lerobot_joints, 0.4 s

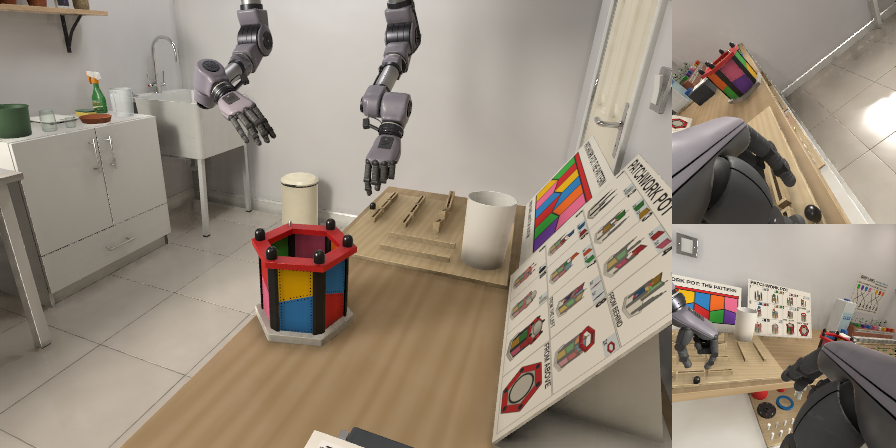R joints -7 -5 76 -124 63 111, 349 12 182, -16 43 -89, 63 73 24, 96, tips 15 -12 123, 26 105 124, 5 106 125, -16 106 122, -40 102 103. L joints -25 6 88 7 -25 -2, 287 308 66, 0 0 -100, -100 1 0, 14, tips 14 -26 124, 22 -67 126, 5 -43 74, -11 -40 66, -27 -38 59. Torso joints 732. Base. Camera 1335 624 426, -85 -34 -39, -38 92 2
{"right_j1.pos": -6.8, "right_j2.pos": -4.6, "right_j3.pos": 76.0, "right_j4.pos": -123.7, "right_j5.pos": 63.4, "right_j6.pos": 110.7, "right_grip.pos": 100, "right_thumb_x.pos": 15.1, "right_thumb_y.pos": -12.0, "right_thumb_z.pos": 123.1, "right_index_x.pos": 25.9, "right_index_y.pos": 105.5, "right_index_z.pos": 124.4, "right_middle_x.pos": 5.0, "right_middle_y.pos": 106.2, "right_middle_z.pos": 125.3, "right_ring_x.pos": -16.1, "right_ring_y.pos": 106.2, "right_ring_z.pos": 121.7, "right_little_x.pos": -39.7, "right_little_y.pos": 102.0, "right_little_z.pos": 103.2, "left_j1.pos": -25.0, "left_j2.pos": 5.8, "left_j3.pos": 87.6, "left_j4.pos": 7.3, "left_j5.pos": -25.3, "left_j6.pos": -1.9, "left_grip.pos": 15, "left_thumb_x.pos": 14.4, "left_thumb_y.pos": -25.6, "left_thumb_z.pos": 124.2, "left_index_x.pos": 22.2, "left_index_y.pos": -66.8, "left_index_z.pos": 125.8, "left_middle_x.pos": 5.0, "left_middle_y.pos": -43.4, "left_middle_z.pos": 74.0, "left_ring_x.pos": -11.3, "left_ring_y.pos": -40.0, "left_ring_z.pos": 65.7, "left_little_x.pos": -27.1, "left_little_y.pos": -37.9, "left_little_z.pos": 59.0, "t1.pos": 732.1, "forward.pos": 0.0, "left.pos": 0.0, "turn_left.pos": 0.0}

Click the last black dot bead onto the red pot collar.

{"right_j1.pos": -6.8, "right_j2.pos": -4.6, "right_j3.pos": 76.0, "right_j4.pos": -123.7, "right_j5.pos": 63.4, "right_j6.pos": 110.7, "right_grip.pos": 100, "right_thumb_x.pos": 15.0, "right_thumb_y.pos": -11.9, "right_thumb_z.pos": 123.1, "right_index_x.pos": 25.9, "right_index_y.pos": 105.4, "right_index_z.pos": 124.4, "right_middle_x.pos": 5.0, "right_middle_y.pos": 106.2, "right_middle_z.pos": 125.3, "right_ring_x.pos": -16.1, "right_ring_y.pos": 106.2, "right_ring_z.pos": 121.8, "right_little_x.pos": -39.7, "right_little_y.pos": 102.0, "right_little_z.pos": 103.2, "left_j1.pos": -23.8, "left_j2.pos": 5.6, "left_j3.pos": 84.8, "left_j4.pos": 7.8, "left_j5.pos": -23.7, "left_j6.pos": -2.6, "left_grip.pos": 15, "left_thumb_x.pos": 14.5, "left_thumb_y.pos": -25.6, "left_thumb_z.pos": 124.3, "left_index_x.pos": 22.1, "left_index_y.pos": -66.8, "left_index_z.pos": 125.9, "left_middle_x.pos": 5.0, "left_middle_y.pos": -43.4, "left_middle_z.pos": 74.0, "left_ring_x.pos": -11.4, "left_ring_y.pos": -39.9, "left_ring_z.pos": 65.7, "left_little_x.pos": -27.1, "left_little_y.pos": -37.8, "left_little_z.pos": 59.1, "t1.pos": 732.1, "forward.pos": 0.1, "left.pos": 0.0, "turn_left.pos": 0.0}
